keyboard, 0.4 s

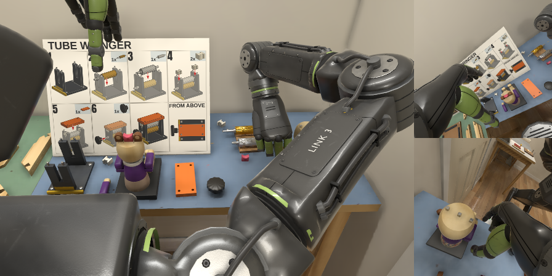R 172 458 517, 21 98 2, 4 1 -100, 41, tips 15 9 124, 15 85 125, 6 44 74, -10 40 66, -21 39 59. L -158 185 460, 0 100 0, 4 0 -100, 96, tips 15 12 123, 21 -106 124, 4 -106 125, -13 -107 122, -28 -104 102. Camera 546, 0 62 78, 100 0 0

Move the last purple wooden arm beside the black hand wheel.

R> a32 r26 w4 i3 e6 j3 z3 thumb 0 -2 0 index 0 1 0
